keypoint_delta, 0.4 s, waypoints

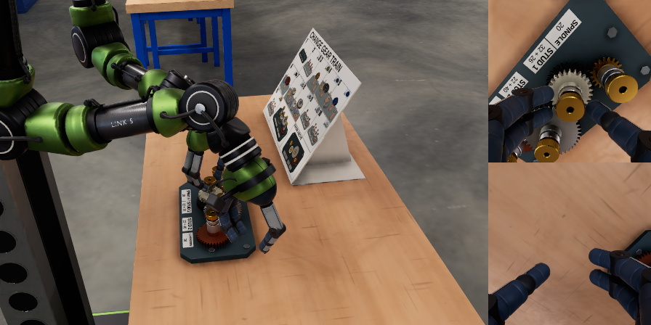R -1 536 614, 0 100 0, -79 0 61, 38, tips 0 -28 145, 12 27 146, -12 27 146. L -91 610 900, 0 100 0, 70 0 71, 32, tips 0 25 146, 12 -24 146, -12 -23 147. Base. Camera 698, -1 53 85, 100 2 0

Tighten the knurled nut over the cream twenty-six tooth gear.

R500500500497500503504500497t500500500i500499500m500500500 L500500500492500492507500507t500497499i500508500m500508500
